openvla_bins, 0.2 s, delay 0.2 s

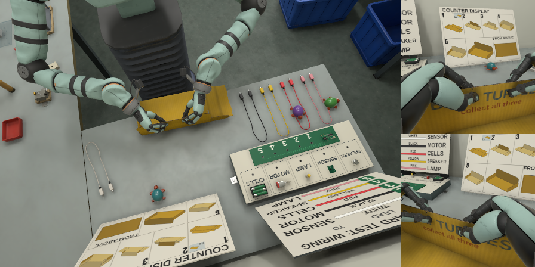R -131 -35 839, 74 11 66, 19 91 -36, 0, tips 13 35 104, 18 43 106, 3 43 105. L -57 -52 839, -61 56 56, -34 -82 45, 0, tips 15 -35 103, 18 -42 106, 4 -43 105. Base. Camera 853, -6 -33 -94

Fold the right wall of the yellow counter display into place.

128 130 135 128 128 128 0 128 128 128 128 128 128 128 128 128 128 127 126 128 128 128 0 124 156 147 132 105 143 128 119 135 128 128 128
